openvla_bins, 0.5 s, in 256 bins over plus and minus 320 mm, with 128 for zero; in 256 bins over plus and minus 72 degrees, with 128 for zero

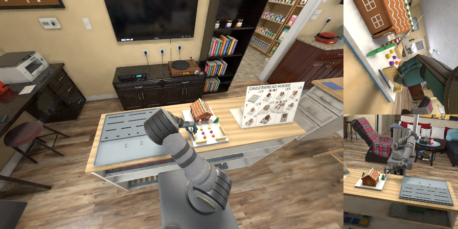R 138 119 756, 39 80 46, 92 -39 -9, 2, tips 13 32 104, 20 46 105, 5 47 105. Base. Camera 1554, 0 -65 -76

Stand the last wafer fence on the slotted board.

126 131 129 128 128 128 0 128 128 128 128 128 128 128 128 128 128 128 128
